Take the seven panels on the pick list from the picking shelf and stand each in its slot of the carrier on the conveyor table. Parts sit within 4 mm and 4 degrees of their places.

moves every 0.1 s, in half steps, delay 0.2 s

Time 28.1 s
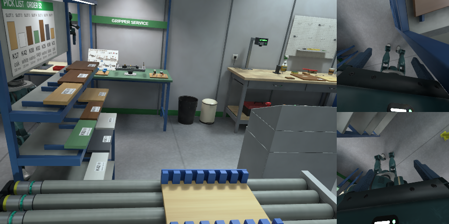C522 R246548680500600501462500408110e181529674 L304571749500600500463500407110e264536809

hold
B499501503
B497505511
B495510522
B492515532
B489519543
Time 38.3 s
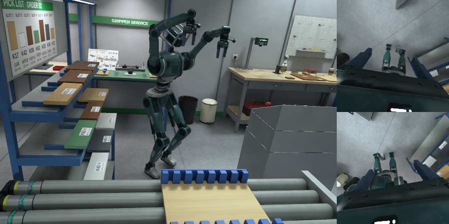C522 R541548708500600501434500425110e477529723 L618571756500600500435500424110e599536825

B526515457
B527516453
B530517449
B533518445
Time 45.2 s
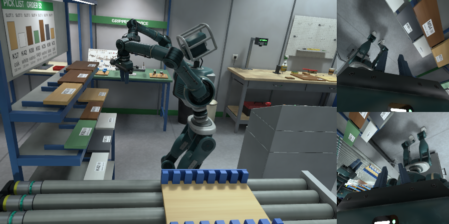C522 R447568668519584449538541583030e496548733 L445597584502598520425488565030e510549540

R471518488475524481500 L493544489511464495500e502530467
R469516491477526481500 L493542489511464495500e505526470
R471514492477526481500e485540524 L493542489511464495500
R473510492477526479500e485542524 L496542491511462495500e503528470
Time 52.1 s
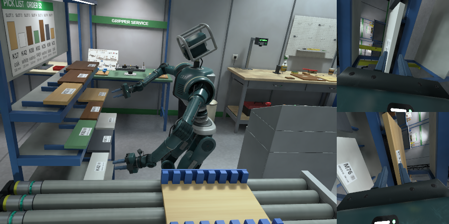C522 R402653696407523471476403497030e500609759 L438707538403522508522597502030e527634516

R470504495497500523500 L469506497497498523500
R464504494499500515500 L464504496497498515500e470528540
R458502496500500508500 L457502494
R452500497 L453500493
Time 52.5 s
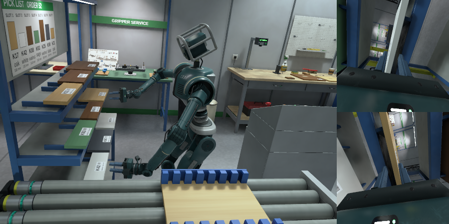C522 R395655696405504470496400500030e495617754 L432709538400502507502600500030e521643525

R452500495 L451500493500500500500
R454498495 L454500495
R464500496 L464500496
R477500499 L475500498
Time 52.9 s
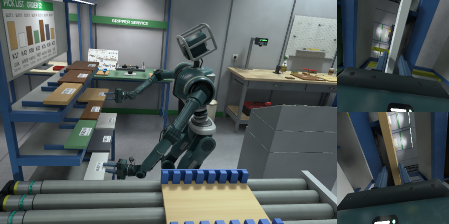C522 R386656695405501470499400500030e490619749 L422709536400500507500600499030e516646531

R489500498
hold
hold
hold
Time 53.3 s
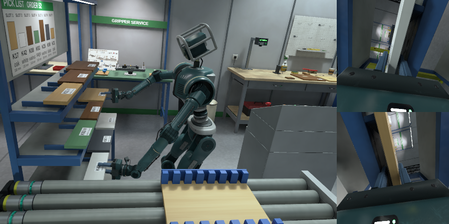C522 R381656694405502470498400500030e488620748 L418709536400500507500600499030e514646533

R498494500
R498490500
R498492500
hold
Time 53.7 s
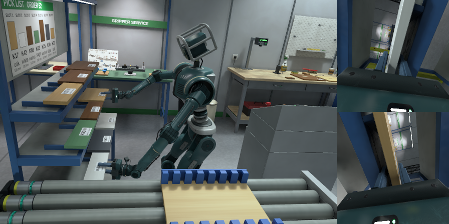C522 R381655694405501470498400500030e488619748 L418709536400500507500600499030e514646533

hold
hold
R500500500500500500478 L500500498500500500478
hold
hold
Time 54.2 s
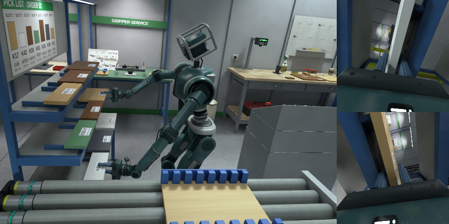C522 R381654694405502470498400500025e488619748 L418709536400500507500600499029e514646533

L499500502
hold
hold
R502494500 L502496501
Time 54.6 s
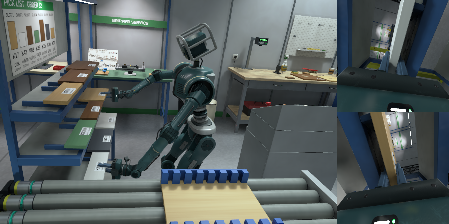C522 R381654694405501470499400500018e488619748 L418709536400501507500600499018e514646533

R506488501 L507488503
R519472502 L515472503
R534454504 L527450500500498500500
R548432505500500502500 L535436502501494494500
R563420508500502500500 L542434503504488483500e544428426
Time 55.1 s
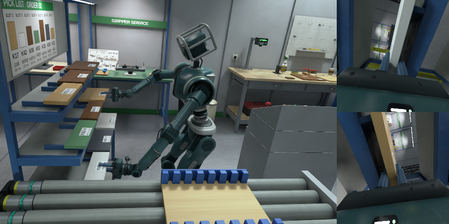C522 R384652694405504470496400500018e491616751 L420706536400502507502600499018e517641526

R567422507500506492500 L540438503506486474500
R561436506502512483500 L534450504507486470500
R552452504502514475500 L528460504507484470500
R544464502502514473500 L524466505509484469500
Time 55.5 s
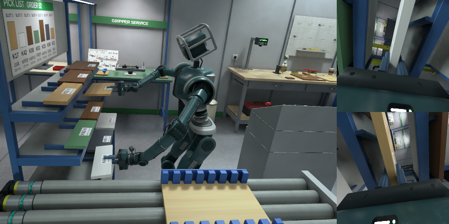C522 R396639696404511474489401499018e501606760 L428694537401517498516599503018e527627513

R536470504500516473500 L524468505511484469500
R533472502499516471500 L526466506511484469500
R535474502497516472500 L526466506512484471500
R535472500497514472500 L526464506512482471500
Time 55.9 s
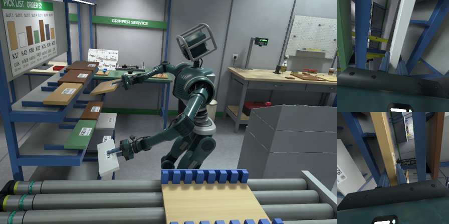C522 R405633697407533486466406501018e503600762 L433687538409539489538592514018e530618508

R535472500496516472500 L527462508514482470500
R534472498496516472500e490474494 L527460512515484470500
R536474496494516473500e485474489 L527458510516484472500
R536472496494516473500e485474489 L525458511516482472500
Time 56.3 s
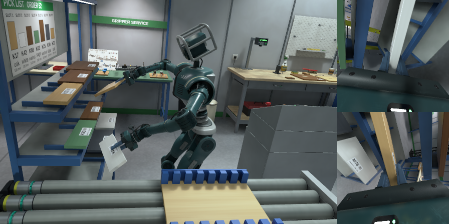C522 R413629697416555495445417508018e502595761 L439679540421559483554579528018e531610506

R534472494491516471500 L526456514516482472500
R534470494491516471500 L525454517518482471500
R533470492492516473500 L525450517518482473500e492466500
R533470490490518474500 L523448517521482475500
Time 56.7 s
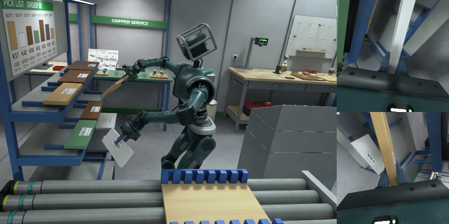C522 R421624696432573500428433520018e498590758 L444671543438577483565562544018e531604505

R532470488488518474500 L523446519521482475500
R532470488487518472500 L522446522523482474500
R530470487487516472500 L520442524521482477500
R529470485485518473500 L519438526523482476500
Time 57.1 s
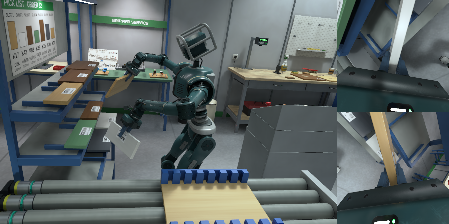C522 R428619694449586501419452533018e495586755 L450660547456589489569541560018e529598506

R528468481484518475500 L519432528523482476500
R528468479484518475500 L518422533526482478500
R527466475484516475500 L515412538522482480500e480470511
R528462471484516475500e486478483 L512404542519486483500e478464513
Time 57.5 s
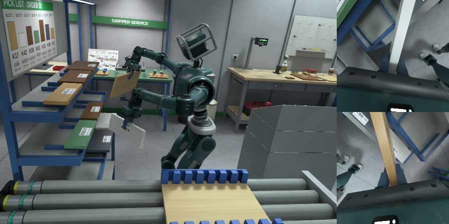C522 R434614690469595495416474548018e491583752 L454647554473596501566518573018e527593507

R526456463484514477500e485474479 L510404541514490489500e477462516
R523454458486512483500e484476477 L506416534509492494500
R517458459491508490500e484480477 L502436526
R510468471495504495500e488484482 L502458518502498500500
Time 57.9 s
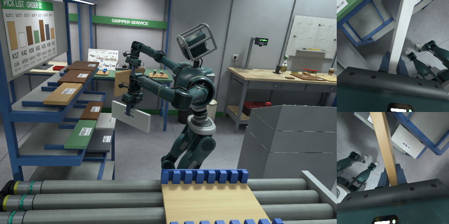C522 R439607684485598487419496559018e488578747 L457629562483598511561501580018e523586510

R504480483e493490489 L500476510
Re497494495
L500496500
hold
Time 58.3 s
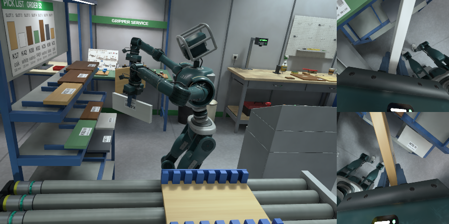C522 R441602678489598483421501561018e486576745 L457621565484598512559500580018e521584511

hold
B500500502
B502502506
B504504513
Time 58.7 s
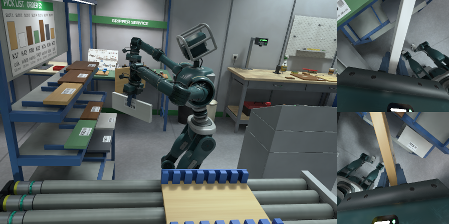C522 R441602678488598484421501561018e486576745 L457621565484598512559500580018e521584511

B506506521
B508507528
B510510535
B512512541
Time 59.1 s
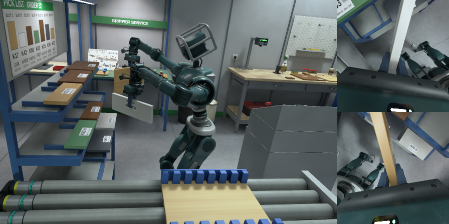C522 R438602671489598483418501557018e478576738 L459621559483598512556500583018e526584507

B514514548
B515515554
B516517559
B518518564
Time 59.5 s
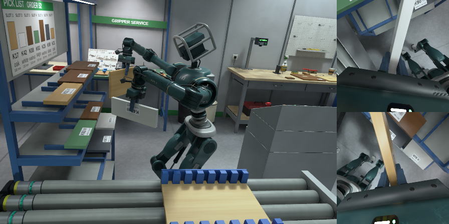C522 R430602650491598482411501547018e461576720 L465621541482598509545500589018e540584497

B520520569
B520521573
B521523578
B522524582
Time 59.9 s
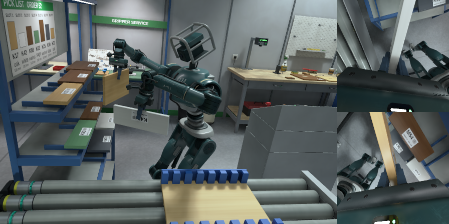C522 R424602616495598481404501529018e441576690 L478621516480598506527500596018e561584486

B523524584
B524525587
B524525586
B524526587
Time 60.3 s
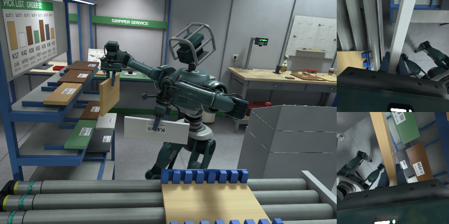C522 R426602573500598480400501505018e424576648 L502621489479598501504500600018e590584480

B524526589
B523526588
B523525587
B523525585
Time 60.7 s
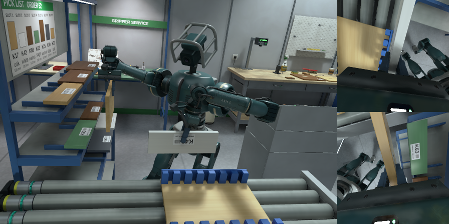C522 R439602529505598481402501480018e418576601 L534622467480598496478500598018e621584480

B523524583
B523524580
B522523578
B520521574
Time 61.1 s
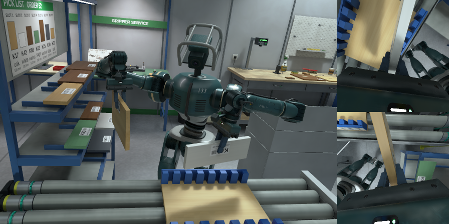C522 R461602491509598482410501457018e424576556 L569621454482598491455500589018e650584488

B519519569
B518518564
B517517560
B515516554
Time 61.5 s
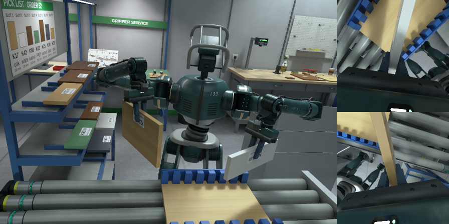C522 R487602464513598485421501439018e436576521 L600621450484598487437500578018e672584500

B513514548
B512512541
B510510535
B508507528
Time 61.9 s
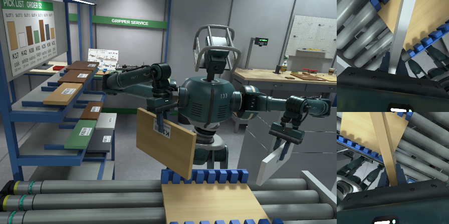C522 R510602448515598487431501428018e450576497 L624621451486598485426500568018e686584511

B506505521
B504504514
B502502506
hold
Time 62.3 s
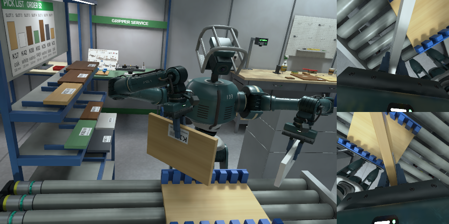C522 R521602441516598488437501423018e457576488 L635621453487598484421500562018e691584516

hold
hold
hold
hold
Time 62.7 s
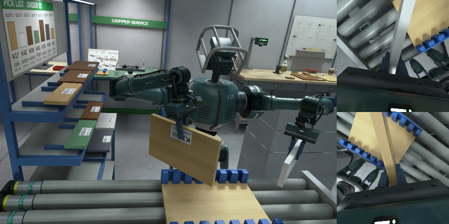C522 R522602441516598488437501422018e457576487 L635621454487598484421500561018e692584516

hold
hold
L494504499500498500500
L486510495500494500500
L469514489502486500500
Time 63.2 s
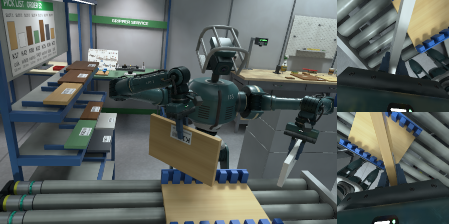C522 R522602441516598488437501422018e457576487 L635621453487598484421500561018e691584516

L450512481504478499500
L434512474504470499500
L423510469504464499500
L418510468504462499500
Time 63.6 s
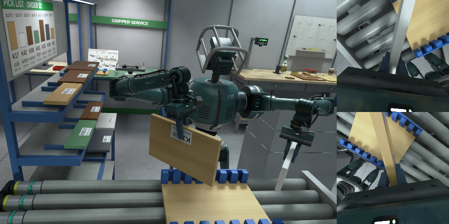C522 R522602441516598488437501422018e457576487 L628625450490598484414499551018e686583507

L417508468503462497500e429478435
L418508468503464497500e427478441
L417506468502464500500e421484443
L417508468504462499500e420494447
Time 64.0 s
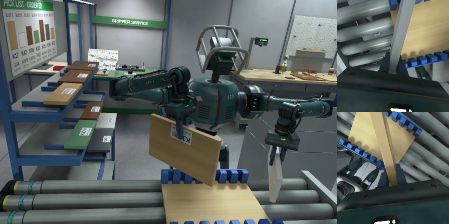C522 R522602441516598488437501422018e457576487 L611627443495599486403499526018e671579494

L421510469504464499500e417494454
L428512474504468499500e423496463
L442512479502474500500
L462512486500482500500
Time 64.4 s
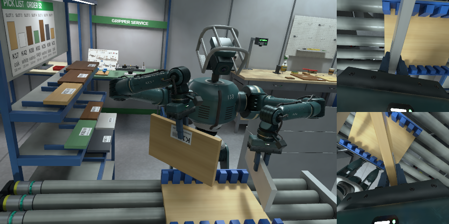C522 R522602441516598488437501422018e457576487 L594630436499599488400499499018e654578483

L480510492500490500500
L491506498
L498500500500498500500
hold
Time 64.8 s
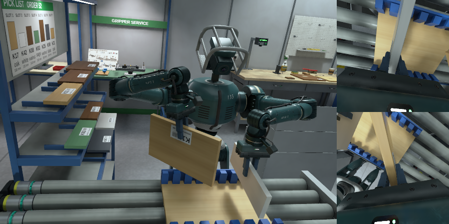C522 R522602441516598488437501422018e457576487 L587632433501599489401500488018e648579481

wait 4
L500496502
hold
hold
L499508502
L497522505500500502500
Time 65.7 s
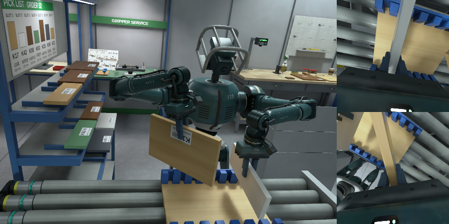C522 R522602441516598488437501422018e457576487 L587633433501599489401500487018e648579481

L497530505
L500530500
L501526496
L501520494498500499500
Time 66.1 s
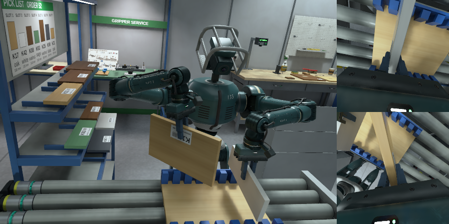C522 R522602441516598488437501422018e457576487 L586637434500599490401499487018e649582480

L500518498496500499500
L499518502494500499500
L501520504492500500500
L501522506492500500500e509504502
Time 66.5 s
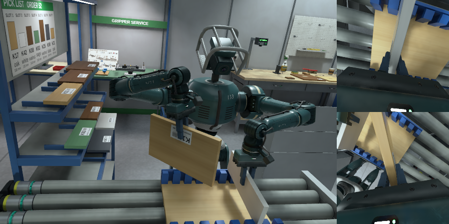C522 R522602441516598488437501422018e457576487 L586643433501599488401499487018e649584480

L501528506494500499500e504504501
L499532504494500499500e502508500
L499532506494500499500e504512499
L499526506496500499500e504512499
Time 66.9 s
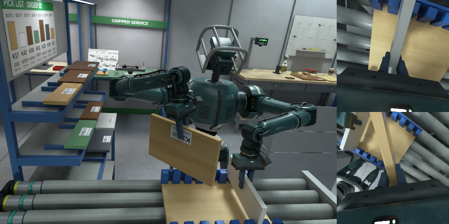C522 R522602441516598488437501422018e457576487 L586648434501598482401499487018e650585480

L501518504e500508498
L500510502e498502499
L500504500
hold
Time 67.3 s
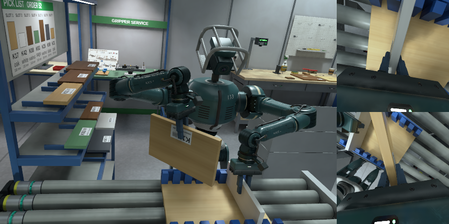C522 R522602441516598488437501422018e457576487 L586654434502598480401499487018e650587480

hold
hold
L500502502500500500512
hold
hold
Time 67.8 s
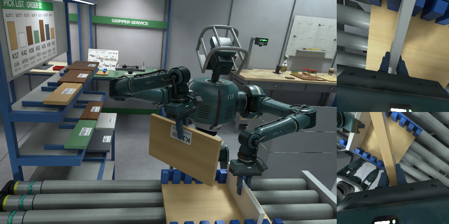C522 R522602441516598488437501422018e457576487 L586654434502598480401499487019e650587480

hold
R504494501500502500500 L500494500
R515494501500504500500 L500486500
R531496499500508500500 L500468500
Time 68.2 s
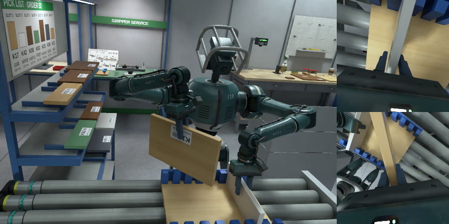C522 R522602441516598488437501423018e457576487 L586654434502598480401499487030e650587480

R551496496502514501500 L500450502
R572496493502520501500 L512434505498506500500
R591496493502526501500 L531428511498514500500
R601498493502528501500e581468458 L552434519496522501500e557468534
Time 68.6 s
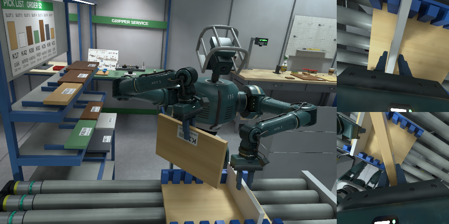C522 R532601440514598488429501429018e464573482 L586645435501598479401499489030e651583481

R605498492505530503500e590468462 L567450523496530501500e574478544
R605496492502530501500e597470465 L574462528496534501500e582490551
R607498491502530501500e600476470 L579466529496536501500e583500556
R607498491502530501500e605480475 L579468529496536501500e578504560
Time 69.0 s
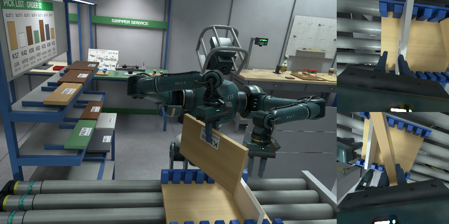C522 R553602438510599488416502446018e482567474 L599634439496597476400498508030e666579489

R603500492504530501500e609484483 L577468529496536501500e570506564
R605502492504530501500e613488490 L577466529496536501500
R605502492502530501500e616494495 L577464529496536501500
R605502492502530501500e620498503 L577460529496536501500
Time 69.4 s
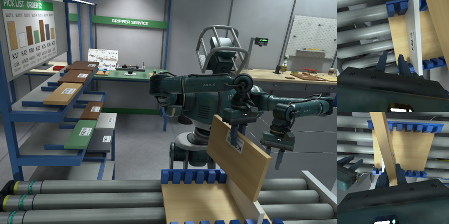C522 R575603436506599490406502467018e505564470 L615627445489596475406498534030e681580503

R601506493502528501500e620506511 L575458530496534501500
R581520493502524501500e597514512 L566454526498530500500
R547538497500514502500 L548448520498524500500
R514542497 L527454512500514500500
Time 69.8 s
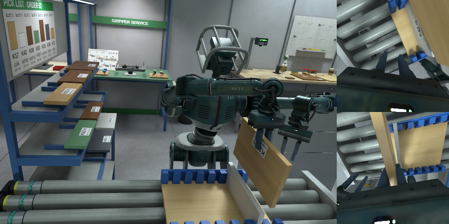C522 R596605434502600491401501487018e529565471 L631618451482595475417499556030e691582517

R500534498 L512466505500506498500
R498518500 L504480501500502498500
hold
L500498500
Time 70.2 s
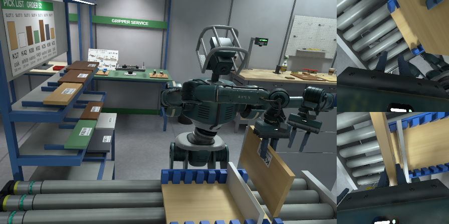C522 R598613434502600491401501489018e530569470 L635611453481595475421500561030e692581519

hold
hold
hold
hold
hold
